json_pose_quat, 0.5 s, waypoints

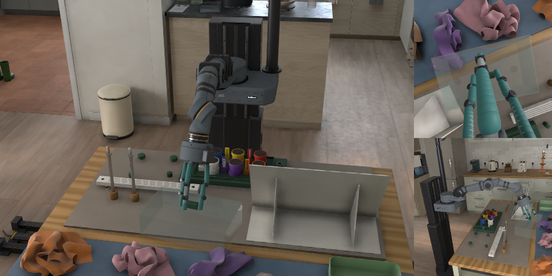R 861 -13 142, 46 -8 -89, 29 -93 23, 59. Base. Camera 2207 321 1141, -86 -17 -48, -19 98 -2
{"arm": {"position": [0.861, -0.013, 0.142], "rotation": [0.080, 0.956, 0.170, 0.226], "gripper": 0.059}, "base": [0.000, 0.000, 0.000]}

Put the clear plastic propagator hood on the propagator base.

{"arm": {"position": [0.859, -0.013, 0.158], "gripper": 0.050}}
